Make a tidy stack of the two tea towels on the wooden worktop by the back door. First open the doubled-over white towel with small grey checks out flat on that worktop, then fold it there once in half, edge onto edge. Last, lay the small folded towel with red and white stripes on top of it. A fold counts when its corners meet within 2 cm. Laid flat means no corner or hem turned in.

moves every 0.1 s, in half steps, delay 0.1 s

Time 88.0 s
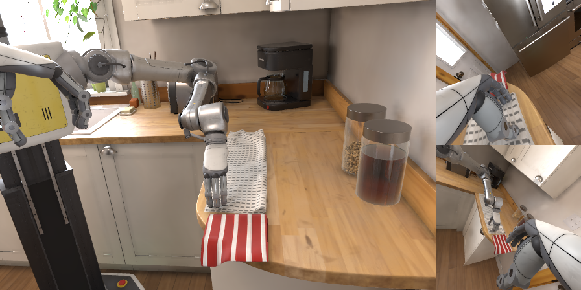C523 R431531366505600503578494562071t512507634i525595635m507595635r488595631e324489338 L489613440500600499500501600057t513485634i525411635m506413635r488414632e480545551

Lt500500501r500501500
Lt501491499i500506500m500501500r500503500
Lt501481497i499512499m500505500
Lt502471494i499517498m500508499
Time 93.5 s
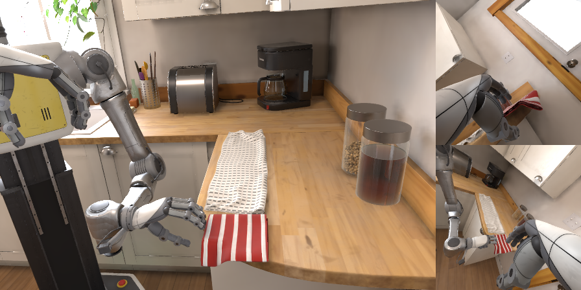C523 R431531366505600503578494562071t512507634i525595635m507595635r488595631e324489338 L482616402581557491443582507059t512486634i525411636m506411635r489410631e432615496

L537502497
L520498500
hold
hold
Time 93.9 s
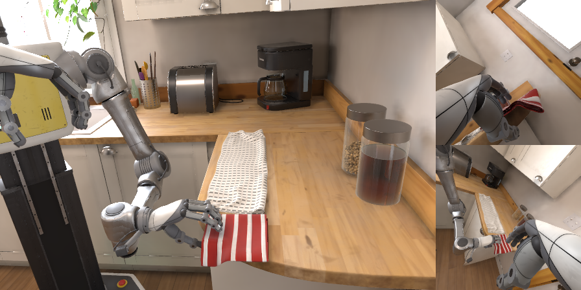C523 R431531366505600504578494562071t512507634i525595635m507595635r488595631e324489338 L487616402581558491443582507059t512486634i525411636m506411635r489410631e434614496

L499498501
Lt500498500i500501500m500502500r500502500
Lt501495500i500505500m500505500r500505500
Lm500505500
Lt501496500i500505500m500505500r500505500
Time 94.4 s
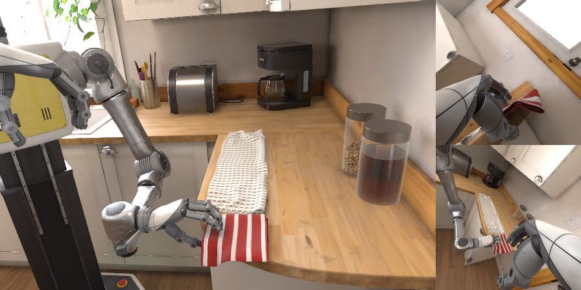C523 R431531366505600504578494562071t512507634i525595635m507595635r488595631e324489338 L487616402581558491443582507051t513483634i525415636m506415635r489415631e434614496

Lt501496500i500505500m500505500r500505500
Li500506500m500505500r500505500
Lt501496500i500506500m500505500r500504500
Lt501496500i500503500m500505500r500505500
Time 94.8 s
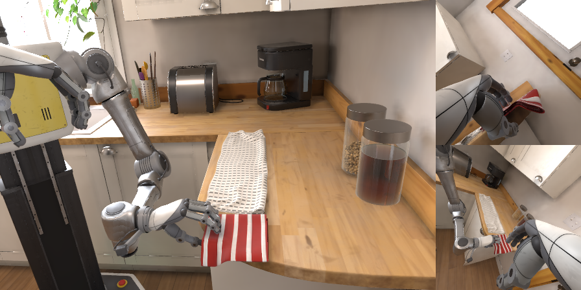C523 R431531366505600504578494562071t512507634i525595635m507595635r488595631e324489338 L487616402581558491443582507043t514479634i525420636m506420636r489420631e434614496

Lt501496500i500500499m500500499r500504500
Lt501496500m500499499r500504500
Lt501496500r500504500
Lt501496500i500499500r500499500
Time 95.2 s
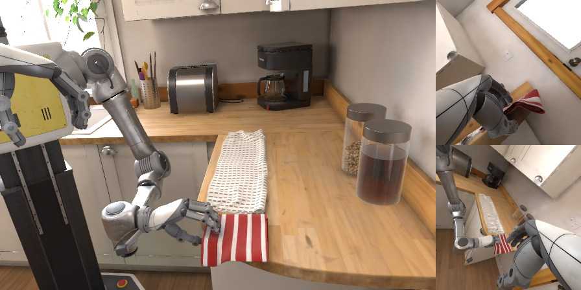C523 R431531366505600504578494562071t512507634i525595635m507595635r488595631e324489338 L487616402581558491443582507038t514474634i525420635m506420635r489424631e434614496

Lt501496500r500499500
Lt501496500
hold
Lt500497500
Lt500497500
hold
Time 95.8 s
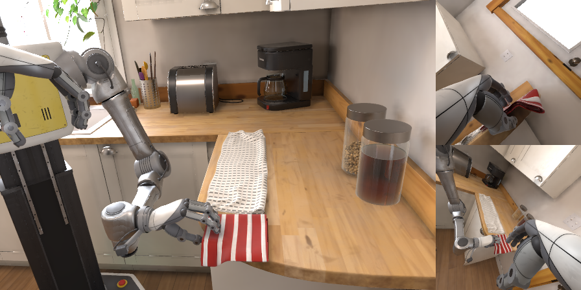C523 R431531366505600504578494562071t512507634i525595635m507595635r488595631e324489338 L487616402581558491443582507031t516466634i525419635m506420635r489423631e434614496

Lt500498500
Lt500498500
Lt500498500
Lt500498500
Lt500498500
Lt500498500
Lt500498500
Lt500498500
Lt500498500
Lt500498500
Lt500498500
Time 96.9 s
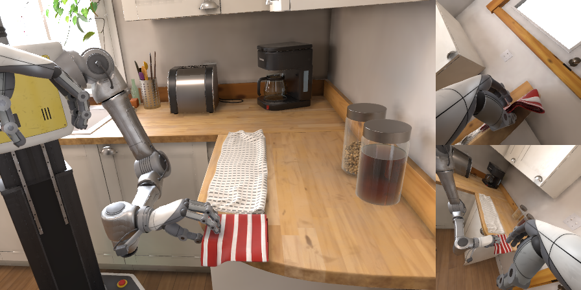C523 R431531366505600504578494562071t512507634i525595635m507595635r488595631e324489338 L487616402581558491443582507025t517460634i525419635m506420635r489423631e434614496

Lt500498500
Lt500501500
Lt500494498i499504500m500502500r500501500
Lt501486494i499509499m500504499r500502500
Lt502481492i499511498m500506499r500503499
Lt501485494i499511498m500506498r500504499
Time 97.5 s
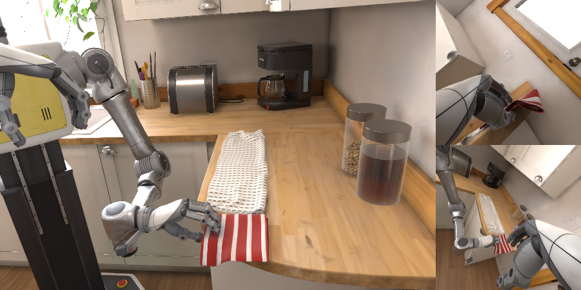C523 R431531366505600504578494562071t512507634i525595635m507595635r488595631e324489338 L487616402581557491443582507018t518455632i525421635m507420635r489423631e434614496

Lt500488496m500507499r500505499
Lt500489496m500507498
Lt500489496
Lt500488495
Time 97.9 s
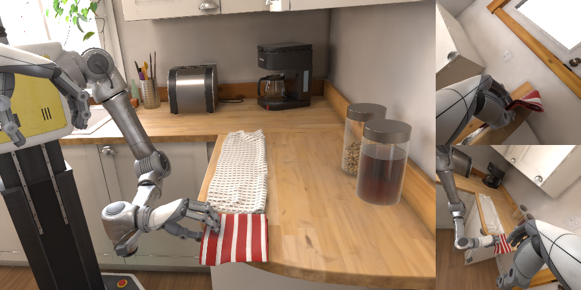C523 R431531366505600504578494562071t512507634i525595635m507595635r488595631e324489338 L487616402582557491443582507018t518455632i524422635m507421635r489424631e434614496

L499498501t500488495
L499482501t499488495
L499464501t499488496i500511498
L500446503t499489496r500504499e515492493
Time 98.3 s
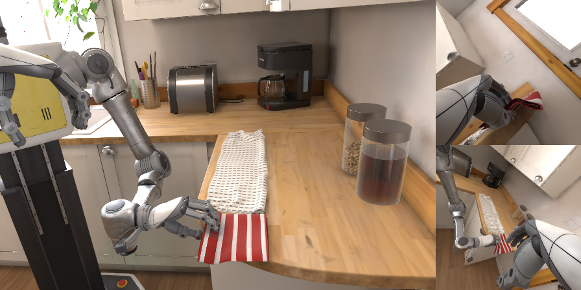C523 R431531366505600504578494562071t512507634i525595635m507595635r488595631e324489338 L487613402581558491443582507015t518454632i524423635m507424634r488426631e435614496

L499432504t499489496e518490490
L500424506t499488495e517490488
L502418507t499488495e518490484
L504410510t499488496e521488481
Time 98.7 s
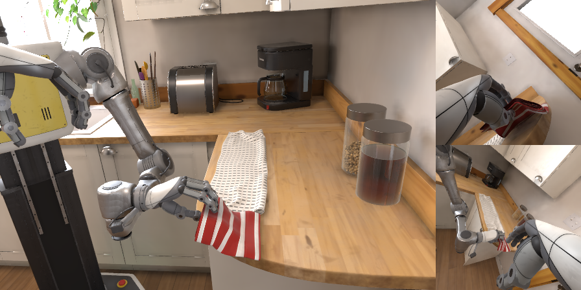C523 R431531366505600504578494562071t512507634i525595635m507595635r488595631e324489338 L487597403581558491442581507014t518454632i525424635m507424634r488426631e439611494

L504410513t498489496e522488480
L503426511t498489496
L502450507t498489495i499510497m500504499
L501474504t498489495
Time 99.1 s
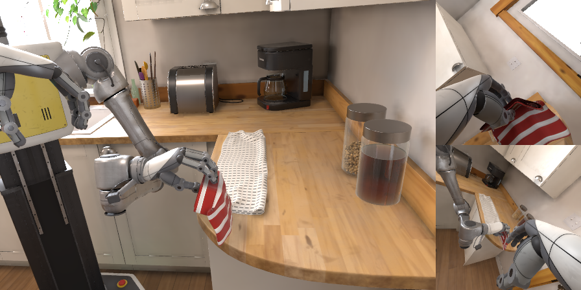C523 R431531366505600504578494562071t512507634i525595635m507595635r488595631e324489338 L488581405581558491442581507014t518454632i525424635m507424634r488426631e442609490

L500490503t498489496r500504499
Lt498488496i499509498
Lt498488496
L500498503t498488495
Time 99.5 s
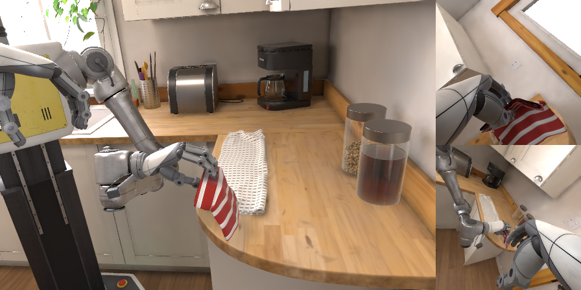C523 R431531366505600504578494562071t512507634i525595635m507595635r488595631e324489338 L488580405581558491443582507014t518455632i525424635m507424634r488427631e442609490

L504494507501506501500t498488496
L512488514503512506500t498488496
L522482524503520511500t497489496
L529476531506528514500t497488495i499510498m499504499
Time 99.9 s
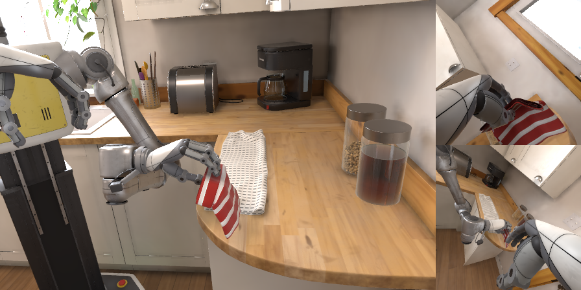C523 R431531366505600504578494562071t512507634i525595635m507595635r488595631e324489338 L492578408576563483439578516014t518455633i525424635m507425634r488427631e445609495

L533472535507532515500t497488495r501503499e545476563
L536470535506532517500t497488495m500504499e550468566
L536472535506532517500t497488495e551464569
L534472536507532515500t497488495e549458573
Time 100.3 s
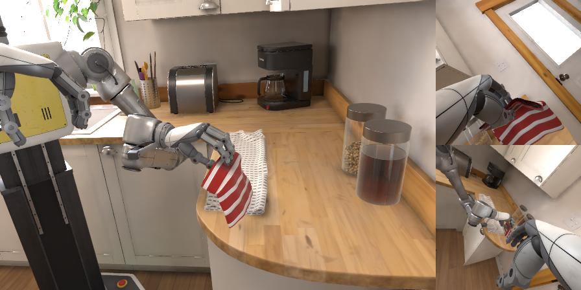C523 R431531366505600504578494562071t512507634i525595635m507595635r488595631e324489338 L499573414563572472436569533014t518455633i524425635m507425634r489427631e455602510

L533472541507534515500t497488495e548450583
L532474545507534515500t497488495e547440593
L530478552509532514500t496488495e540430603
L531482558510532513500t496488496
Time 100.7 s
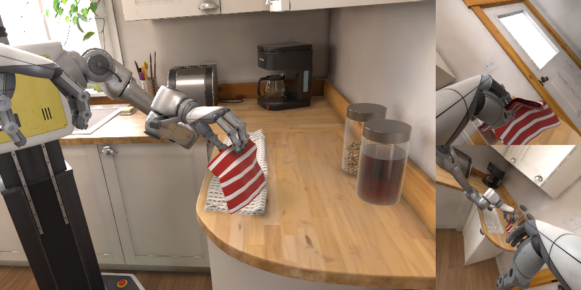C523 R432531366505600504578494562071t512507634i525595635m507595635r488595631e324489338 L506568424544582462441558556014t518455632i524425635m507425634r489427631e465589531

L529486567510534513500t496488496
L527490573511534511500t496488495
L524492579511534508500t496487495
L522496583511534508500t496487495i500510497
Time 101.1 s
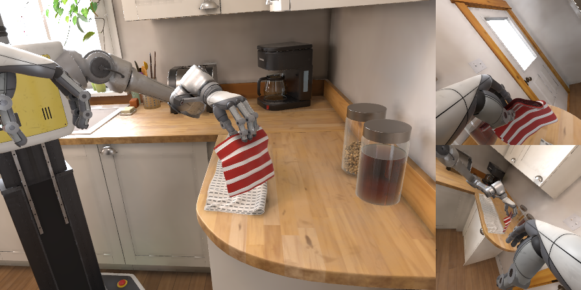C523 R432531366505600504578494562071t512507634i525595635m507595635r488595631e324489338 L511567438529587461452549573014t518455633i524425635m507425634r489427631e467566558

L518498587511534508500t496488495
L514502589510536507500t496488495e477336587
L510504585507534507500t496488495e477352558
L510506579504528504500t496487495i499509498e474418539
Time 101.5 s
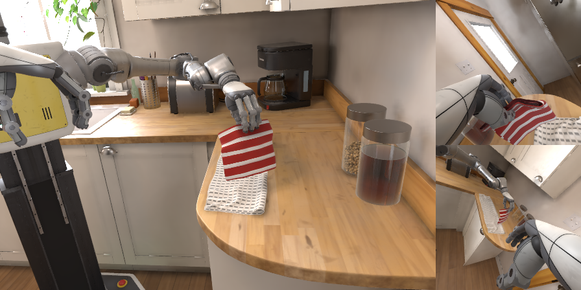C523 R431531366505600504578494562071t512507634i525595635m507595635r488595631e324489338 L515568457514591461471541587014t518455633i525425635m507425634r489427631e461534577

L505514583503528503500t496487495e468512527
L497522595500534503500t496487496
L489526598496536501500t496487495
L487534591496534501500t496487495
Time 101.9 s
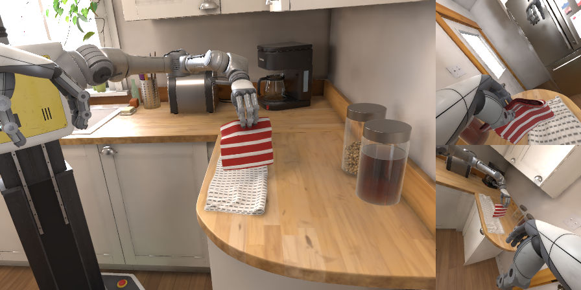C523 R432531366505600504578494562071t512507634i525595635m507595635r488595631e324489338 L515573479503591458495543590014t518455633i525425635m507425634r489427631e452544583

L488546572499524501500t496487495m500504499
L491558550500512503500t496487495e483540497
L495562540t496488495e484530499
L495560540t496488495
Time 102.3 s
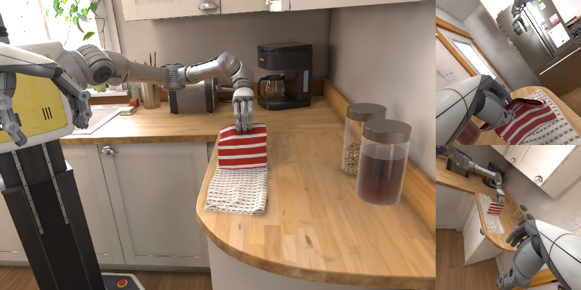C523 R431531366505600504578494562071t512507634i525595635m507595635r488595631e324489338 L514585490499590457502543590014t518455633i525425635m507425634r489427630e446554584

L496554544501502501500t496487495
L496548547t496487495
L498544545t496487495
L498540542t496487495
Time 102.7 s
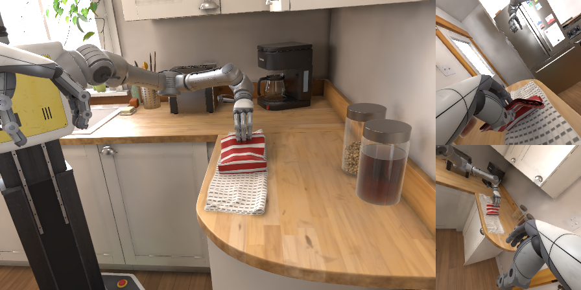C523 R432531366505600503578494562071t512507634i525595635m507595635r488595631e324489338 L514595499499590456502544590014t518455633i525425635m507425634r489427630e441560584

L498534540t496487495
L498530537t496487495
L498524534t496487495e494502503
L498520531t496487495
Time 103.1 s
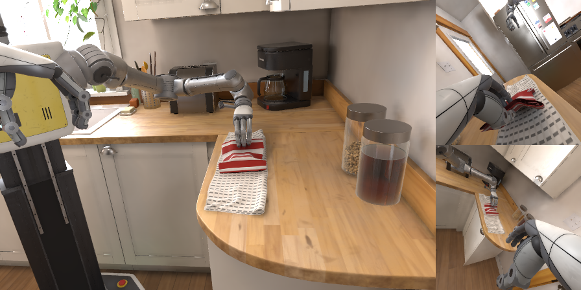C523 R431531366505600503578494562071t512507634i525595635m507595635r488595631e324489338 L514602507499590457502543590014t518455633i525425635m507425634r489427630e438563585

L498512523t496487495
Lt496487495
L499498501t496487495
Lt496487495
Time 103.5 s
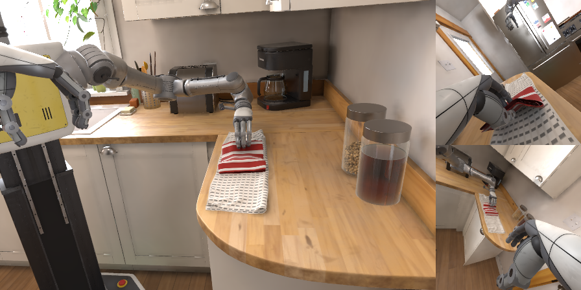C523 R432531366505600503578494562071t512507634i525595635m507595635r488595631e324489338 L514604510498590457502543590014t518455633i525425635m507425634r489427630e438563585

Lt496487495
Lt496487495
Lt496487495
Lt496487495
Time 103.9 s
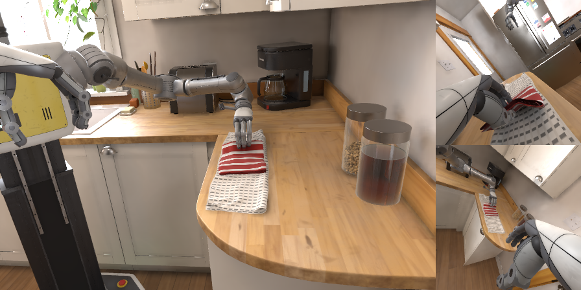C523 R432531366505600503578494562071t512507634i525595635m507595635r488595631e324489338 L514604510498590457502543590014t518455633i525425635m507425634r489427630e438563585

Lt496487495
Lt496487495
Lt496487495
Lt496487495
